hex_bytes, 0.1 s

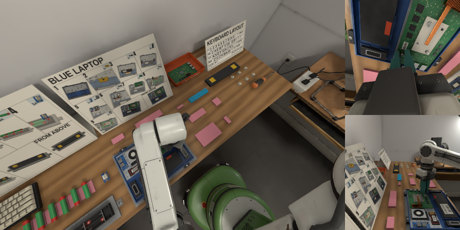R -3 528 84, 0 100 0, -90 0 43, 12. Base. Head -35 68. Camera 569, 0 93 38, 100 0 0

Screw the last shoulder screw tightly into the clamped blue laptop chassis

800800800800800800FF5800800800800800
